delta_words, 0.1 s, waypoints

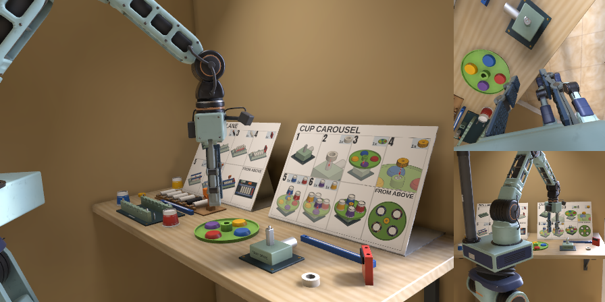R -40 219 879, -1 100 0, -7 0 -100, 48. Base. Camera 1171, -1 14 99, 100 7 0

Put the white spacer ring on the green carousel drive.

R right 85 down 39 near 71 tipright 1
